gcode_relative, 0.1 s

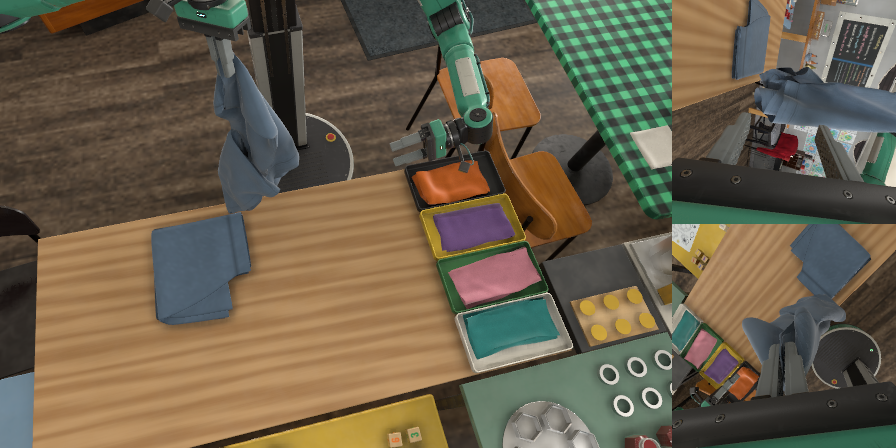R 523 -171 661, 26 0 -96, -63 -76 -17, 4. L 569 191 322, 0 -97 -26, 0 -26 97, 70. Base. Camera 1132 -151 1293, -39 13 -91, 26 97 3

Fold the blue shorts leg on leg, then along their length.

T1 G91 G1 X0.0 Y0.0 Z0.0 A0.0 B0.0 C0.0 S1.4
